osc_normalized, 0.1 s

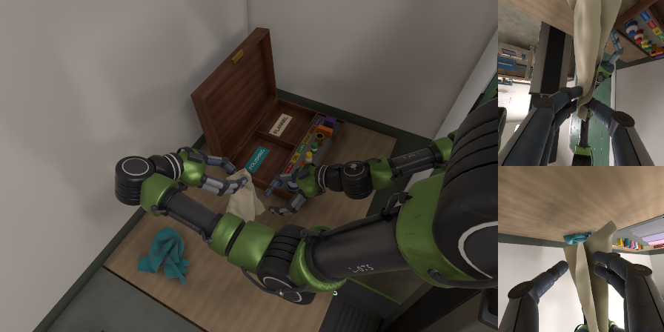R 412 -15 162, 60 63 -50, -73 69 0, 36, tips 0 -27 146, 12 26 147, -12 26 147. L 461 67 332, -76 -44 -47, 50 -87 0, 0, tips 0 8 147, 12 -5 148, -12 -5 148. Base. Camera 190 446 983, 33 -52 -79, -87 -50 -3

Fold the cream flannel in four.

[0.029, 0.032, -0.023, 0.000, 0.000, 0.000, 0.43, 0.000, 0.000, 0.000, 0.000, 0.000, 0.000, 0.000, 0.000, 0.000, 0.000, 0.000, 0.000, 0.000, 0.000, 0.000, 1.00, 0.000, 0.000, 0.000, 0.000, 0.000, 0.000, 0.000, 0.000, 0.000, 0.000, 0.000, 0.000]
